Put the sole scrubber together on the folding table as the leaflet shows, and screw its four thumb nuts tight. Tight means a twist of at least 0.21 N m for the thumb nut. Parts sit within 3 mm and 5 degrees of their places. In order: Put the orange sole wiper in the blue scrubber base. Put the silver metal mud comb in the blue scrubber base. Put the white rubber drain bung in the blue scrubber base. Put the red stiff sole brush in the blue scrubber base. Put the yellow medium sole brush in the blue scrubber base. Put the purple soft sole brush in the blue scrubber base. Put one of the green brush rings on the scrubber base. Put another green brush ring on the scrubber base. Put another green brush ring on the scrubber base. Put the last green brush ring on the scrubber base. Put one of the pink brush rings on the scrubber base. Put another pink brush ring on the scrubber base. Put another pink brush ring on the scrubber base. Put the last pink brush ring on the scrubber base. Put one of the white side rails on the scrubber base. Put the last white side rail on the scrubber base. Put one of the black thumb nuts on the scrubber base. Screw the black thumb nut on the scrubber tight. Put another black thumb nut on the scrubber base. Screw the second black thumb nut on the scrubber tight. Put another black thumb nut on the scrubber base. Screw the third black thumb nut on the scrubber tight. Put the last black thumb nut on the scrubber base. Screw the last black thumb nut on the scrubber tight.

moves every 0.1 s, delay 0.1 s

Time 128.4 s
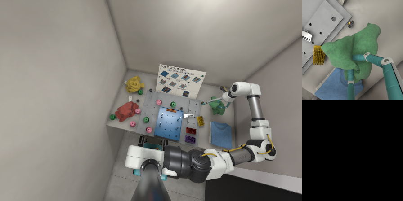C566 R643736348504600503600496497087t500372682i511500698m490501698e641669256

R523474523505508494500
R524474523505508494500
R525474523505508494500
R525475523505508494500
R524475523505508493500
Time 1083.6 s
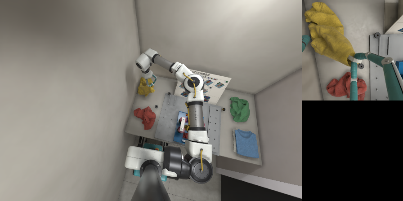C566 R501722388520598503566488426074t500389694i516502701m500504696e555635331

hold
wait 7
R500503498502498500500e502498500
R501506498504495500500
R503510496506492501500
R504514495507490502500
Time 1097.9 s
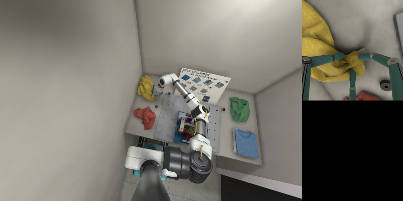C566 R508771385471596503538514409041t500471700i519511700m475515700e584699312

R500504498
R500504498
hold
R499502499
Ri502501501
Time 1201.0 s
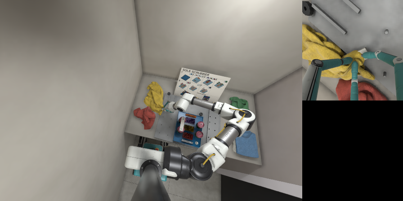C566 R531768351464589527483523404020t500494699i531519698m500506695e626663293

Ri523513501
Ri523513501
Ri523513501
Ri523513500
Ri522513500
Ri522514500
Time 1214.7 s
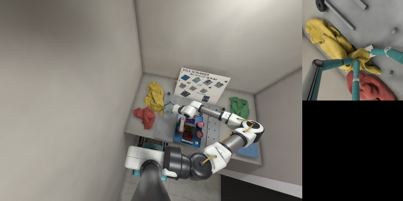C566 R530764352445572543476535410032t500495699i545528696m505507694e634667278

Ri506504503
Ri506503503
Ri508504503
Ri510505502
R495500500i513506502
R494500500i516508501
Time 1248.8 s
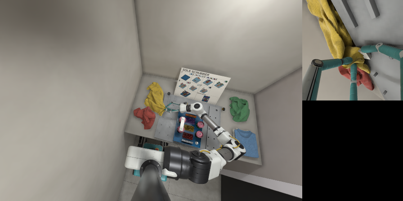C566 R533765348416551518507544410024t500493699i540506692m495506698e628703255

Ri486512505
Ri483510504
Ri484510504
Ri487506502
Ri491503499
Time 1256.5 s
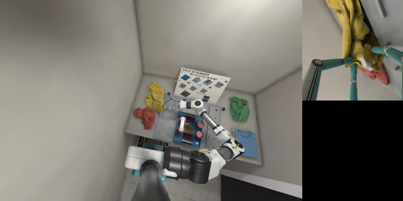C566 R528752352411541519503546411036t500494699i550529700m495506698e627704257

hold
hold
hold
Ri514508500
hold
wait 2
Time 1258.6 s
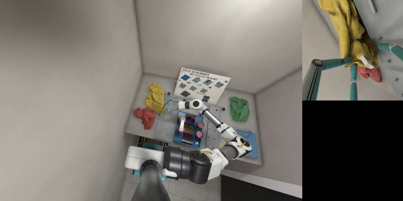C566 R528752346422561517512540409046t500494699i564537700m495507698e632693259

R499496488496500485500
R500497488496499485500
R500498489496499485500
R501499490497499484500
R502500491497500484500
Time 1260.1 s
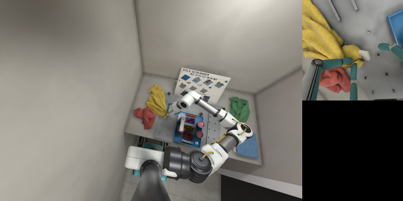C566 R539758336473596505529514405046t500494699i564537700m495507698e629682280

R505504496498500488500
R504503497498500490500
R503502497498500492500
R502501498
R501500498499500497500
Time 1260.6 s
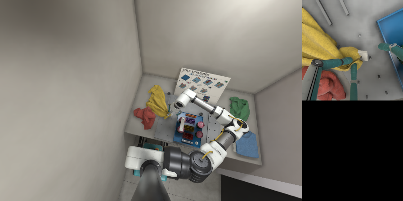C566 R541760335485599503531507405046t500494699i564537700m495507698e627682284

R500500498500500498500
hold
hold
hold
R499501498500500499500
R498503497500500498500
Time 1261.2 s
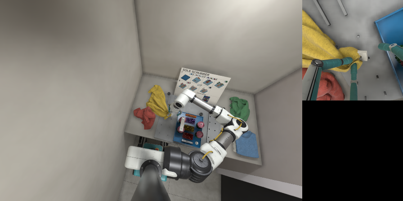C566 R542760335487599502531506405046t500494699i564537700m495507698e626682286

R497506496499500496500
R497508495499500495500e495500508
R496510495499500494500
R497512495499500494500
R498512495499500494500
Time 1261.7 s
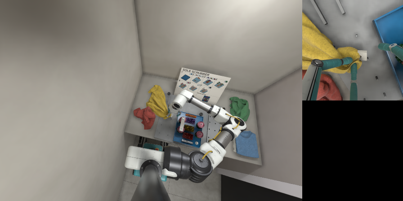C566 R542763333492600501531504405046t500494699i564537700m495507698e623682289

R498511495499500495500
R498509497499500495500
R498508497
R498506498499500497500
R499504499
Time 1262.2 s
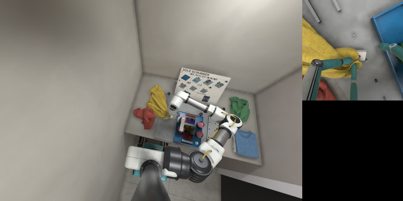C566 R542767332499600500531500405046t500494699i564537700m495507698e621684292

R499502499
hold
hold
hold
hold
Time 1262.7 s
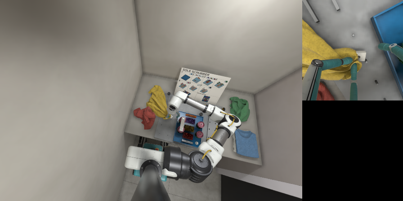C566 R542768332500600499531499405046t500494699i564537700m495507698e620685292

hold
hold
Re501497497
R499500499
Re500493497
Re499491496
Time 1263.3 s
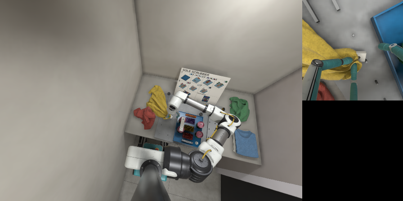C566 R542770332500600499531499405046t500494699i564537700m495507698e620685292

Re499488496
Re498487495
Re498486495
Re497485495
Re497484495
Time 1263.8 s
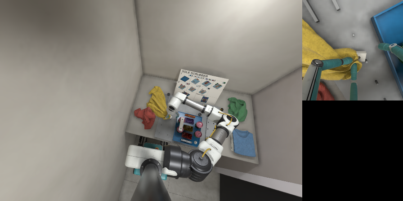C566 R542778334500600499531499405046t500494699i564537700m495507698e619689293

Re497483495
Re496483496
Re496483496
Re496483496
Re496483496
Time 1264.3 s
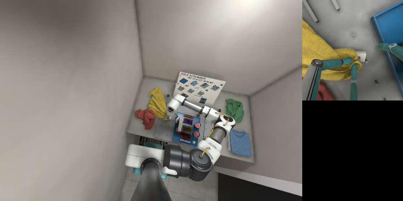C566 R542790335500600499531499405046t500494699i564537700m495507698e617693293

Re495483496
Re495483496
Re495485497
R499499499e496486497
Re497488497
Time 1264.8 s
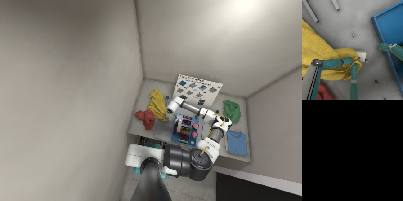C566 R543800335500600499531499405046t500494699i564537700m495507698e614697293

R499498499e498490497
hold
Re500494498
hold
hold
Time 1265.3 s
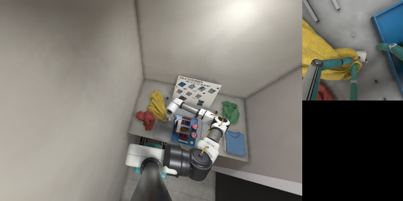C566 R542805335500600499531499405046t500494699i564537700m495507698e613699293

hold
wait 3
R499496499500499500500
R498494499500498500500
R497491499
R496489500500497499500
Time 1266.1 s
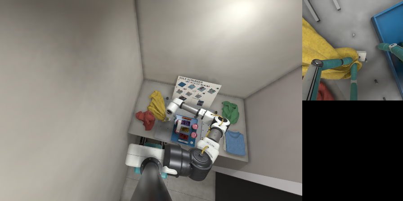C566 R542804335500600499533499405046t500494699i564537700m495507698e613699293

R495487500500497499500
R494486499500496499500
R492486497500495500500
R491488495500493500500
R489491494500492500500
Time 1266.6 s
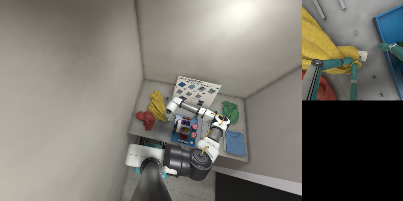C566 R540799335500600499538499408046t500494699i564537700m495507698e613697295

R489495493500491500500
R491500494500492500500
R494505494500494500500
R498510496500496500500
R501512498
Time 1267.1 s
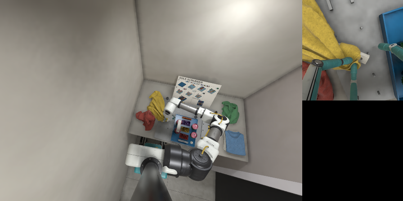C566 R537800333500600499547499412046t500494699i564537700m495506698e612698295

R503512500
R504511501
R503509501
R502507501
R502505501
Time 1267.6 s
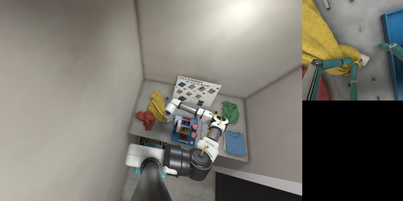C566 R539805334500600499548499412046t500494699i564537700m495507698e611699295

R501504501
R501503500
Rt500510496
Rt500516494
Rt500522491
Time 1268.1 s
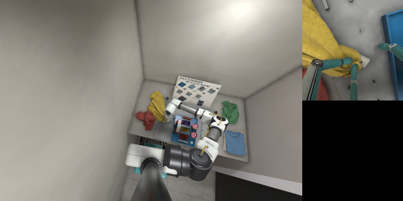C566 R539805334500600499548499412046t500494699i564537700m495507698e612700295

Rt500523490
Rt500524489
Rt500523489
Rt500511495
Rt500502499
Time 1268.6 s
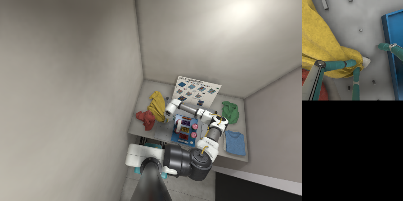C566 R540806334500600499548499412050t500504695i564537700m493515699e612700294

Rt500498500
Rt500499500
Rt500501500
Rt500503500
Rt500506500
Rt500508499
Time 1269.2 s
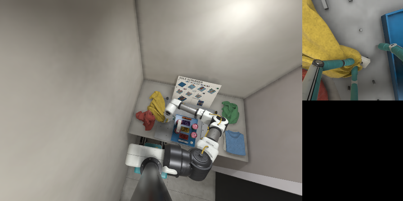C566 R540806334500600499548499412045t500498697i564537700m493510699e612700295

Rt500510498
Rt500511497
Rt500512495
Rt500511494
Rt500510493
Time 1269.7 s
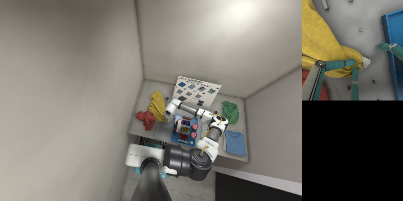C566 R540806334500600499548499412047t500502697i564537700m493512699e612700295

Rt500508494
Rt500506495
Rt500502499
Rt500501500
Rt500502501
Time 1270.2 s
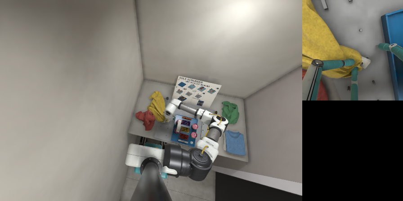C566 R540806334500600499548499412045t500499696i564537700m493510699e612700294

Rt500504501
Rt500506500
Rt500509499
Rt500510498
Rt500511497
Rt500511495
Rt500510494
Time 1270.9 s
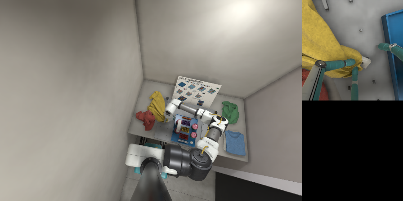C566 R540806334500600499548499412047t500502698i564537700m492512700e612700295

Rt500507494
Rt500506494
Rt500505496
Rt500502499
Rt500502501
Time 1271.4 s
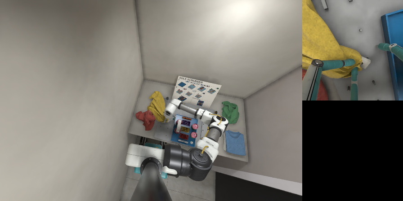C566 R540806334500600499548499412045t500499696i564537700m492509699e612700294

Rt500502501
R498499500t500504501
R498500501500499500500t500506500
R497500502500498500500t500508499
R497500502500497500500t500509498
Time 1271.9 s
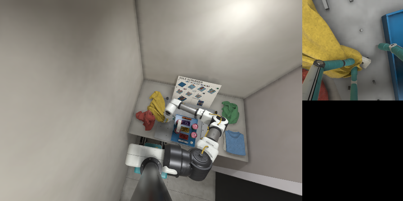C566 R539806334500600499548499413045t500500698i564537700m492510700e611700295

R497500502500496500500t500509497
R497499502t500509495
R497499502500497499500t500508494
R497499502t500507494
R497499502500498500500t500503498
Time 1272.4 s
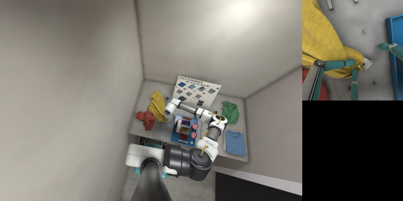C566 R538806335501600499552499415046t500501696i564537700m492511699e610700296

R497499501500498500500t500501500
hold
Rt500502500
hold
hold
hold
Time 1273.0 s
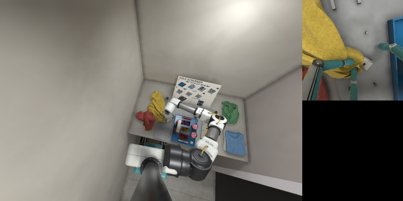C566 R538806336501600499554499416045t500498697i564537700m492508699e610700296

R499500500
R498500501
hold
R497499502
R497499502
R497499502
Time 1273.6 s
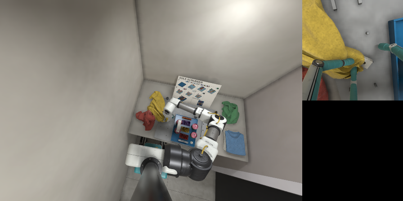C566 R538806336501600499554499416045t500498697i564537700m492508699e609700297

hold
R498499501
hold
hold
hold
hold
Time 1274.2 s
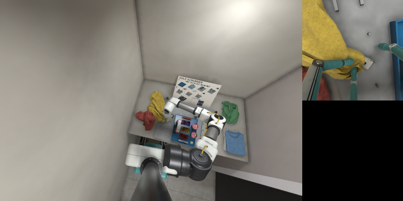C566 R537806337501600499554499416045t500498697i564537700m492508699e608700297

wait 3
Rt500485502i488493500m485505500
Ri477487501
Rt500485501i477487501m485507500
Rt500485501i480489500
Rt500487500m497502500
hold
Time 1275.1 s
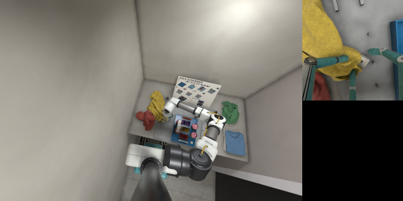C566 R537806337501600499554499416049t500477699i537521700m476514699e608700297

hold
hold
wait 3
R499494499500502500500
R500489499500505500500
R500481499501508500500
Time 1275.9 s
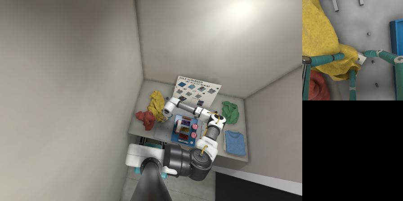C566 R537805337501600499552499415051t500471699i533519700m475514699e609700297

R500477499501512500500t500500501
R500478498500516500500
R501482496500520500500
R502488496500522500500
R503492495500523500500
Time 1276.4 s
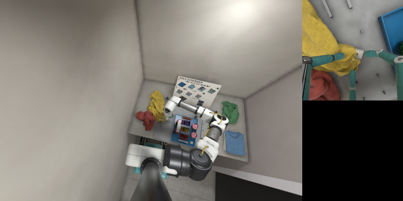C566 R538798336500600500535500406051t500471700i533519700m475514699e611698296

R504495495500523500500
R503496495500523500500
R504496495500524499500
R504496495500524499500
R504496495500524500500e505500493
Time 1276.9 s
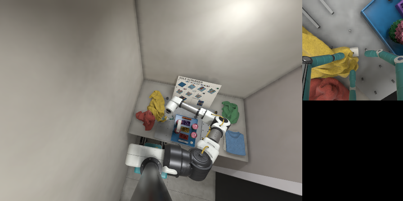C566 R540796334500600500503500400051t500471700i533519700m475514699e613699293

R503496494500523500500
R503496495500523500500
R502496495500523500500
R503496495500524500500
R503497495500524500500
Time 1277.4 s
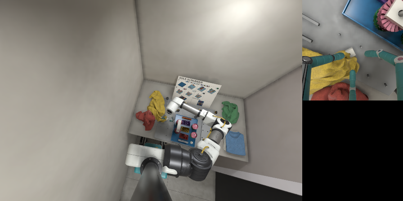C566 R541795332500600500467500406051t500471700i533519700m475514699e615700289

R503497496500524500500
R501497497500523500500
R500498498500523500500
R499499498500523500500
R500499498500524500500
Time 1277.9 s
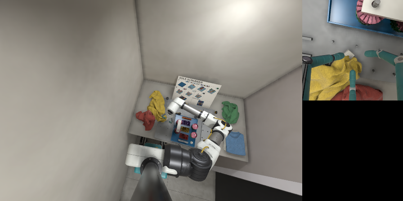C566 R542794331499600500441499419051t500471700i533519700m475514699e616702287

R500499499500524500500
R499499499500524500500
R499499499500523500500
R498499500500523500500
R498500499500523499500
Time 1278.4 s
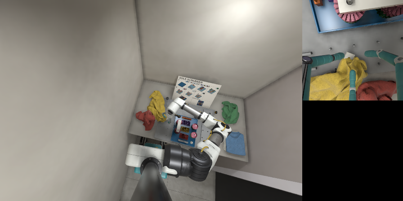C566 R542794330499600500416499446051t500471700i533519700m475514699e615705284

R499499500500524499500
R499499500500523500500e500503497
R499499499500522500500
R499499499500520500500
R499499499500517500500
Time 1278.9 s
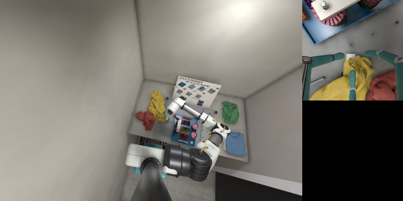C566 R542794330499600500403499475051t500471700i533519700m475514699e615706283

R499499499500514500500
R499499499500510500500
R499499499500508500500
hold
hold
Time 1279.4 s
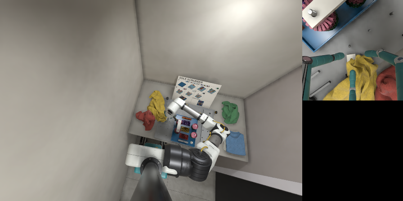C566 R541794330499600500401499490051t500471700i533519700m475514699e614708282

hold
hold
Rt500504500i488493500m480511501
Rm477513502
Rm477513501
Rm477513499
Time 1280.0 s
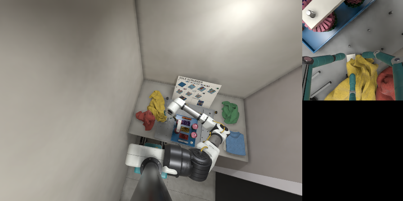C566 R541794330499600500400499490054t500474700i525514700m460523701e614708282

Rm480512499
Rm484510499
Rm489507500
Rm491505500
hold
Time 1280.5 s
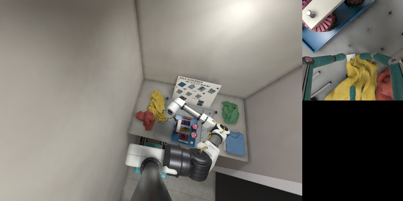C566 R541794330499600500400499490074t500475700i521513700m430541700e614708282

hold
hold
R498501501501500500500
R497503503502499501500
R495506505503499502500
R494508507503498502500
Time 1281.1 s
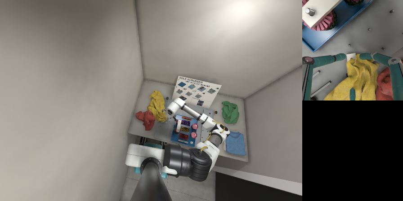C566 R541795331498600501401498490077t500475700i521513700m426543700e614708282

R492510508504498503500
R491512510505498503500
R491514510506497504500
R491514510506497504500
R492514508
